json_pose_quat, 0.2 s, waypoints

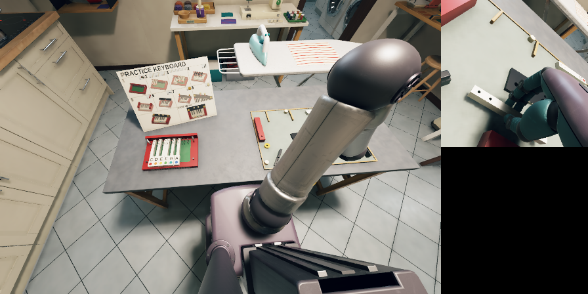R 332 -286 39, 4 0 -100, 100 -1 4, 7, tips 15 37 123, 23 59 125, 6 59 124, -10 40 59, -21 39 53. Base. Head -4 60. Camera 8 147 666, 50 -4 -87, -8 -100 0
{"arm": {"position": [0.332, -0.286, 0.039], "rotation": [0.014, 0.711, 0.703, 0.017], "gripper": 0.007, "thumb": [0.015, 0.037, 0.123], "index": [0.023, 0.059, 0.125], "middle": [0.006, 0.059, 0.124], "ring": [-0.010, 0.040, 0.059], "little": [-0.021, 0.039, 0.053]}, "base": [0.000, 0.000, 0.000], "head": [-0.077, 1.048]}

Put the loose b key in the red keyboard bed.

{"arm": {"position": [0.332, -0.286, 0.073], "gripper": 0.000, "thumb": [0.017, 0.053, 0.117], "index": [0.022, 0.049, 0.122], "middle": [0.006, 0.052, 0.121], "ring": [-0.010, 0.041, 0.058], "little": [-0.021, 0.040, 0.052]}}
